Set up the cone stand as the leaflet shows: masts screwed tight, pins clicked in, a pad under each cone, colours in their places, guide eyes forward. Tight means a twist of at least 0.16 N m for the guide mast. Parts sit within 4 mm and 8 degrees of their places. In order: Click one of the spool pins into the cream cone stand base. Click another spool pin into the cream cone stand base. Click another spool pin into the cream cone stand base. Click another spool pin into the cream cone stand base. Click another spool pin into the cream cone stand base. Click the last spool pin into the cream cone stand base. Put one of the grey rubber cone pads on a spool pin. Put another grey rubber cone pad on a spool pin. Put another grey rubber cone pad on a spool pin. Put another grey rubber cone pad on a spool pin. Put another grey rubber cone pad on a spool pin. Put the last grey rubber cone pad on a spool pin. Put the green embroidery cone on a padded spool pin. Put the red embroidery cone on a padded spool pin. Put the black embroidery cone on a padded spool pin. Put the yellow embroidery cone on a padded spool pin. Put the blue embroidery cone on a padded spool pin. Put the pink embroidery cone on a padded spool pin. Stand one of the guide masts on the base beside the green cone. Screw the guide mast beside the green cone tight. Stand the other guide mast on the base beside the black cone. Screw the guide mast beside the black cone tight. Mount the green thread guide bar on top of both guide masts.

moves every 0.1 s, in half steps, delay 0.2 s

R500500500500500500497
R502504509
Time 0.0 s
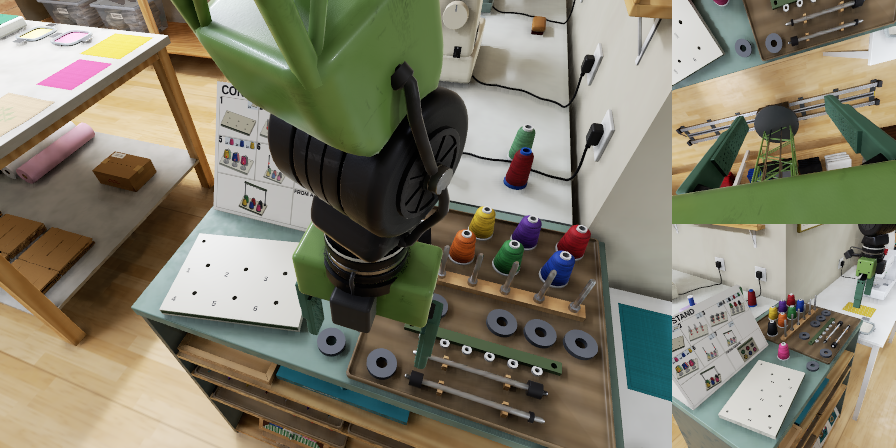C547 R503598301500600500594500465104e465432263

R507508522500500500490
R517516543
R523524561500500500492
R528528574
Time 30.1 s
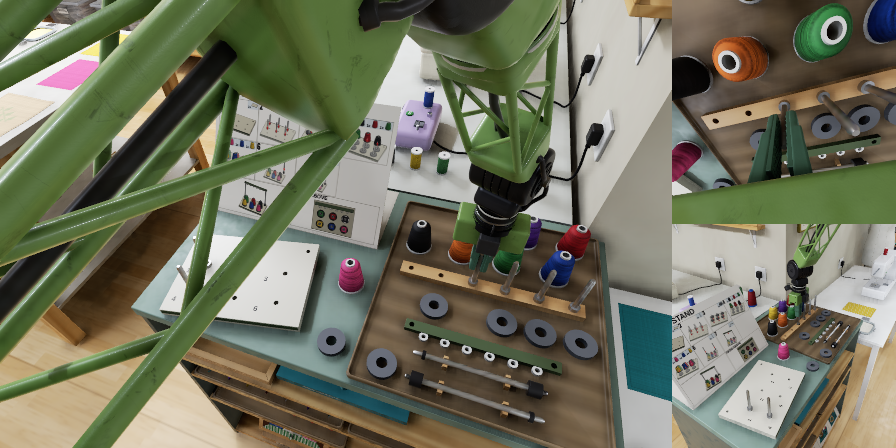C547 R557655364500600500594500465008e506504310

R502444500
R500430500
R498418500
R494414499
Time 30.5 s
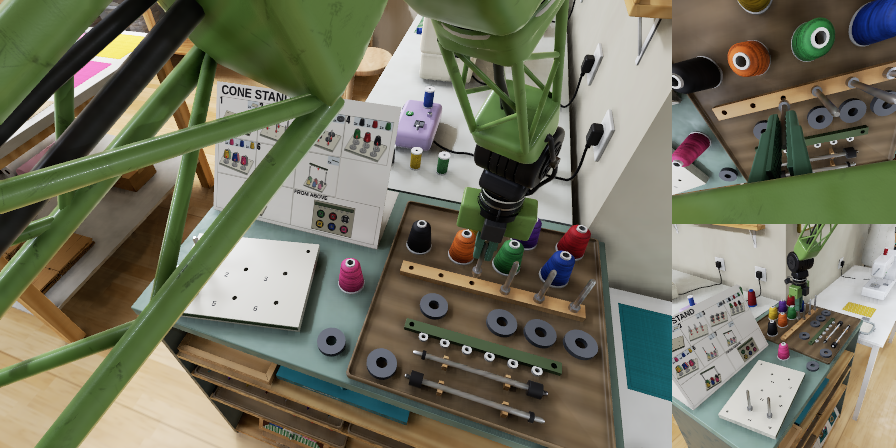C547 R558645364500600500594500465008e504496307

R485420501
R467440503
R445460506
R424480509
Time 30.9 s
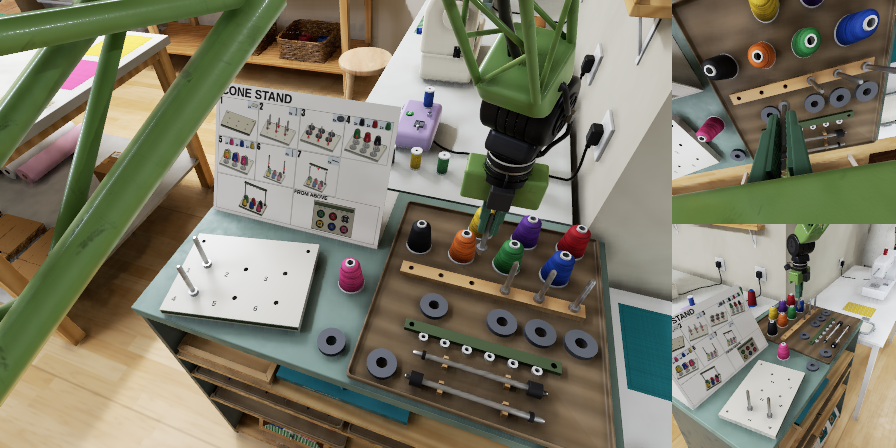C547 R554628364500600500594500465008e498484303

R409494510
R405500511
R403502511
R405502511
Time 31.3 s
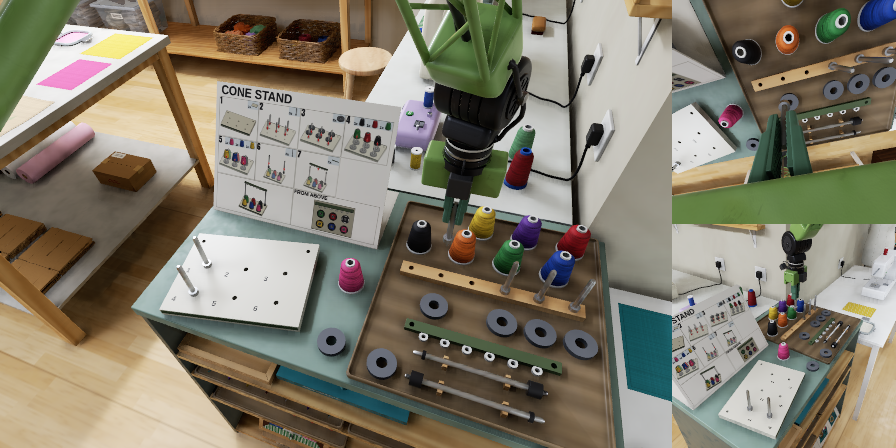C547 R536626366501600500594500465008e487476306

R407500512
R406498509
R406498509
R407498512
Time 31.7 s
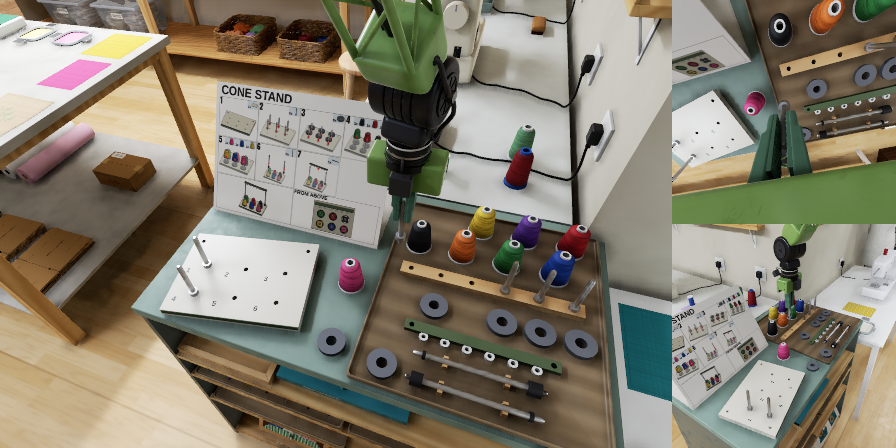C547 R513626369500600500594500465008e476471310

R409496514
R407498512
R403500511
R403500513
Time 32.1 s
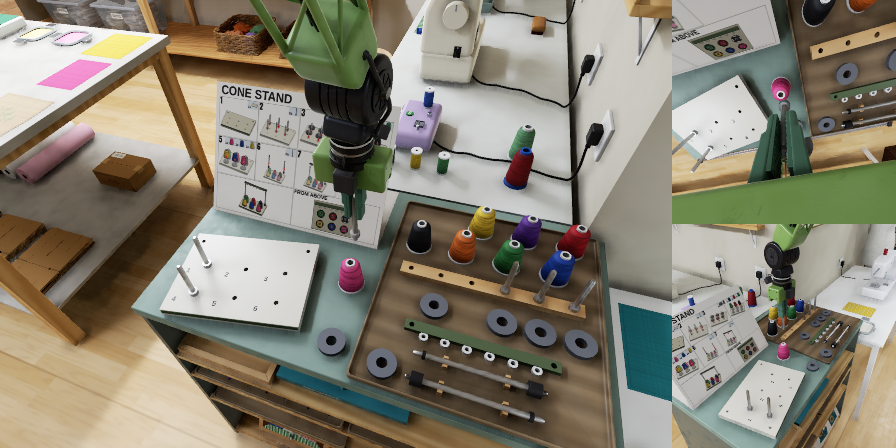C547 R496626371500600500594500465008e463467313

R403500513
R405502511
R406502509
R408500510
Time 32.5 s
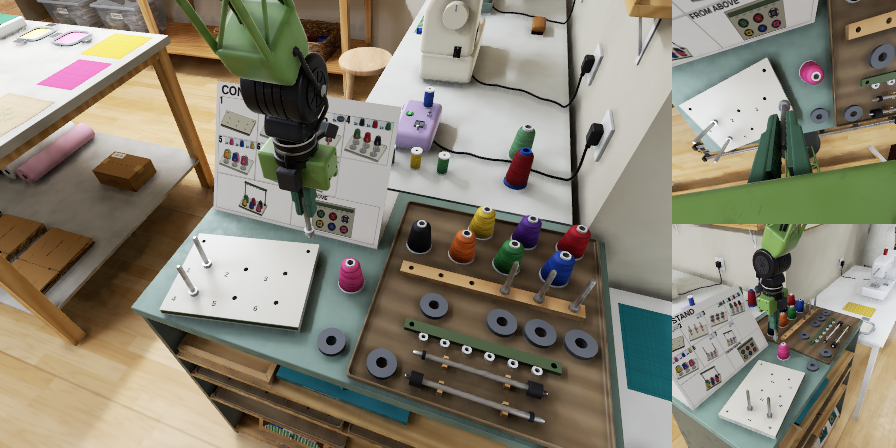C547 R473626374500600500594500465008e450464317

R406498509
R408500510
R413506511
R432524509
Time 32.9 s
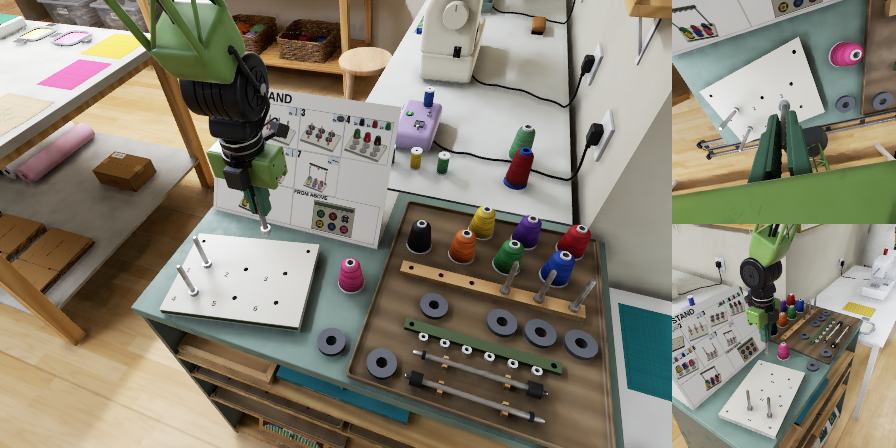C547 R453626376500600500594500465008e437462320

R452544505
R473566502
R488578497
R497576497
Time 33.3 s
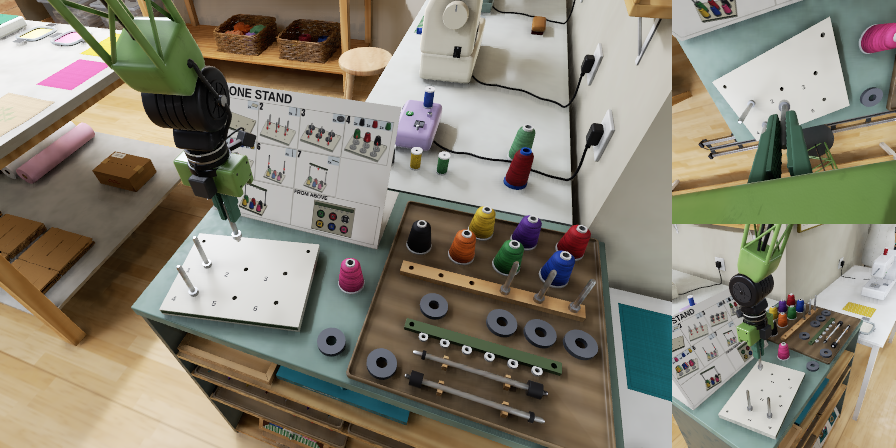C547 R444635377500600500594500465008e431468326

R498564500
R500548500
R502532498
R502518498
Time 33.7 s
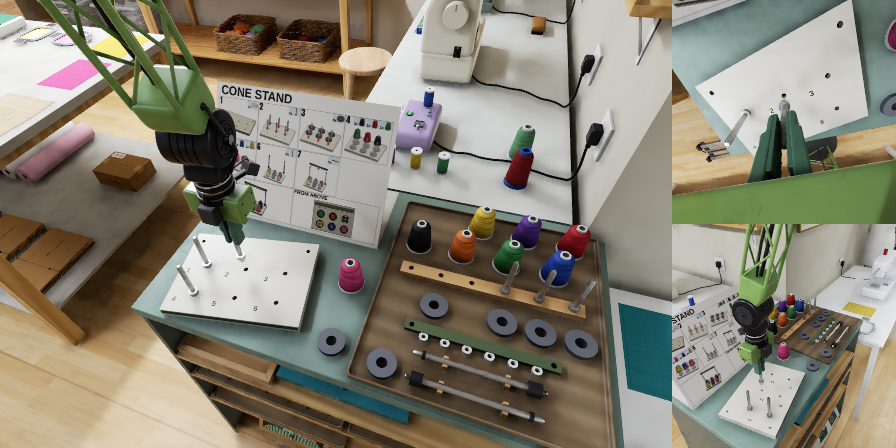C547 R444648377500600500594500465008e433478334

hold
hold
hold
R500502500
R500506502
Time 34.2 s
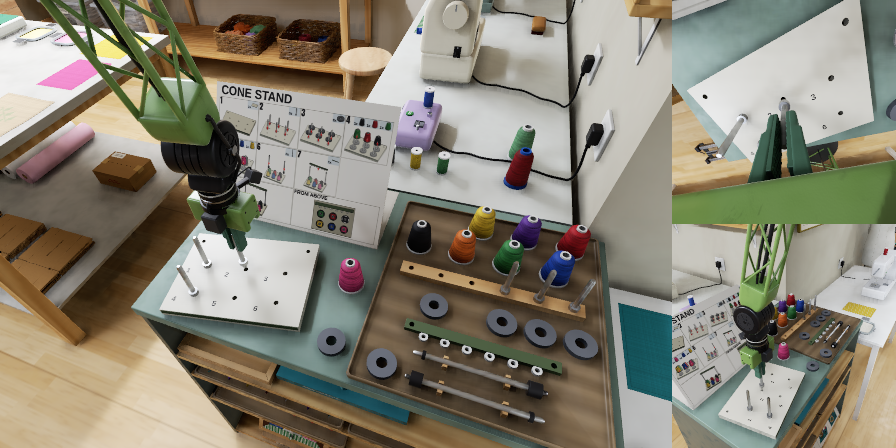C547 R444651377500600500594500465008e433480335

R500510502
R500512502
R500512500
R500512500
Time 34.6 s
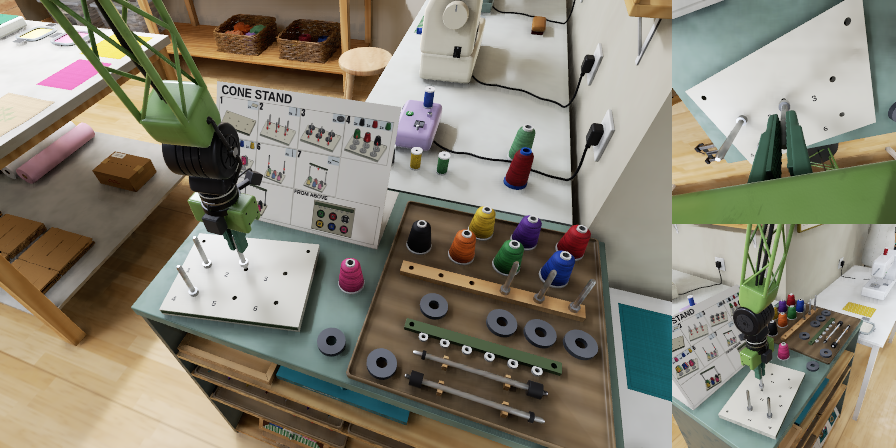C547 R444653377500600500594500465008e433481336

R500512500
R500514500
R500516500
R502516500
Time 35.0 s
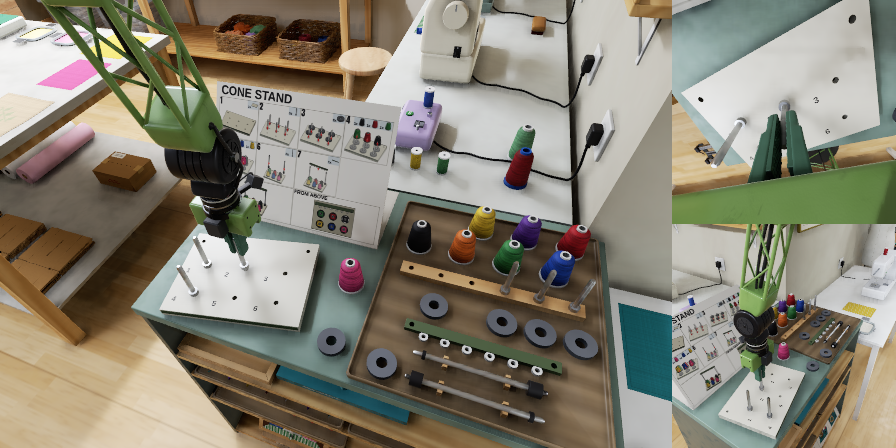C547 R444655377500600500594500466008e434483337

R502516500
R502520500
R500518502
R502500500
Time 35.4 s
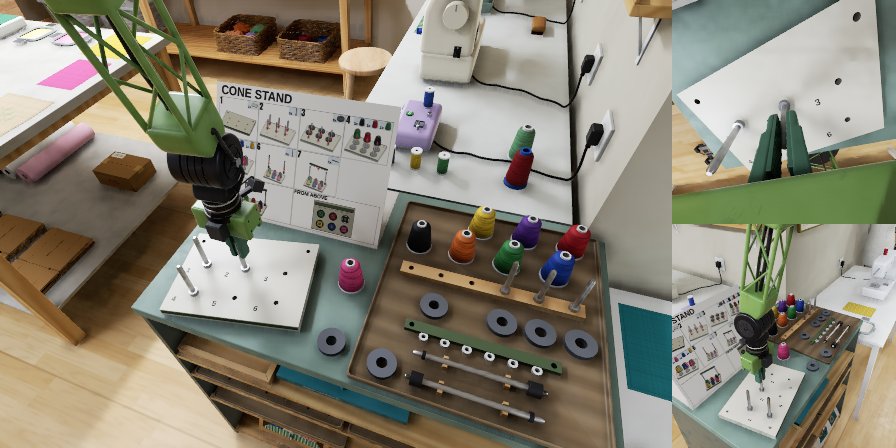C547 R444657377500600500594500465008e434485338

hold
hold
hold
hold
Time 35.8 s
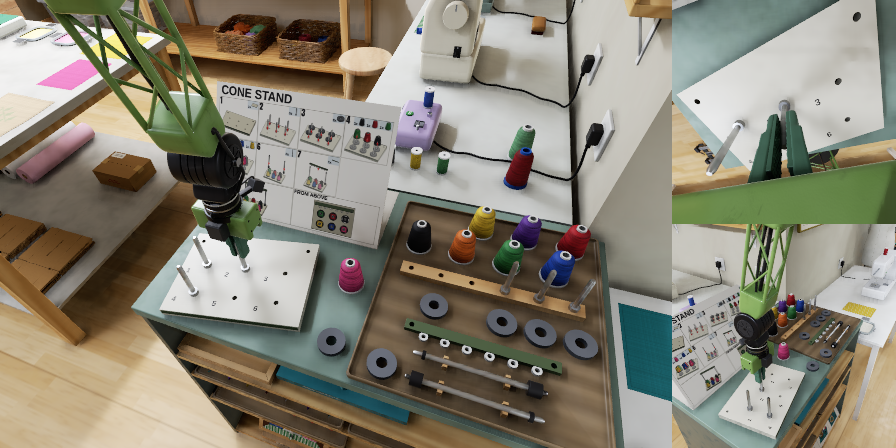C547 R444656377500600500594501465008e434485338

hold
R502498500
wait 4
R502496500
R502494502
hold
hold
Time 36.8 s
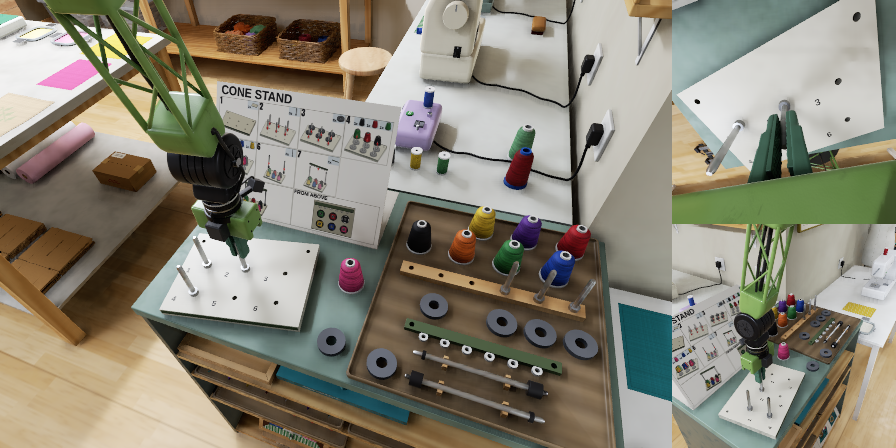C547 R444656377499600500594500465008e434485338

hold
R502496502502500500518
R502498502
R502500500500500498500
hold
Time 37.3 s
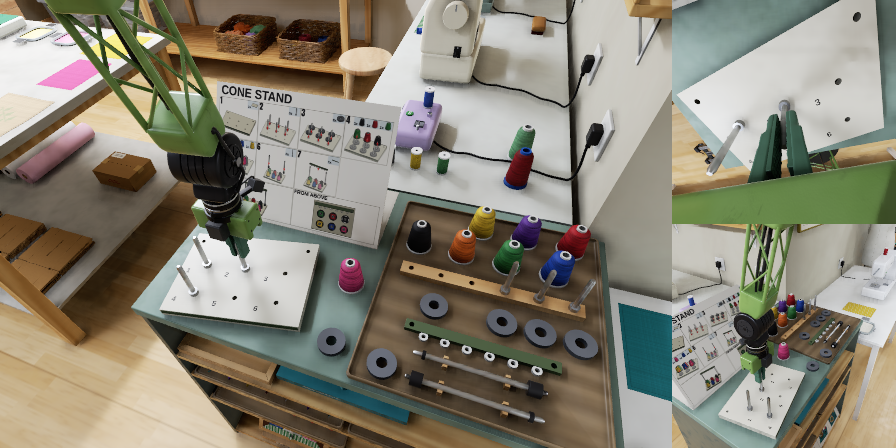C547 R444656377499600500594501466022e434484338

hold
hold
hold
hold
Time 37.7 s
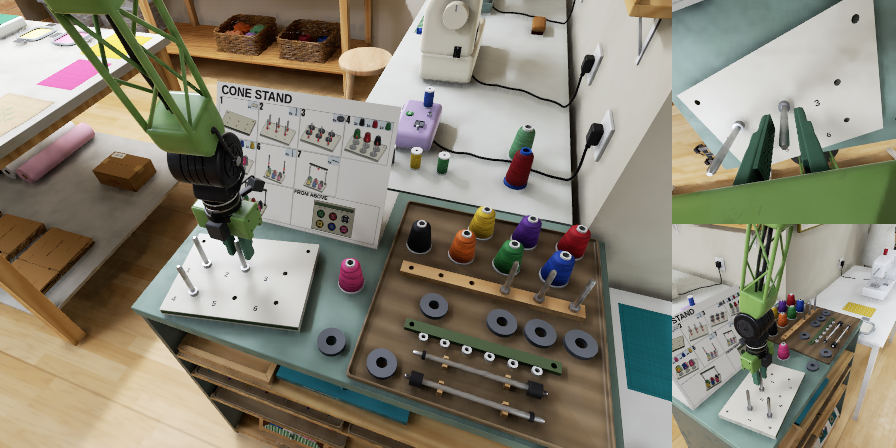C547 R444656377500600500594500465027e434484338

R500488500
R500472500500500500504
R498454500
R500444500
R504436499
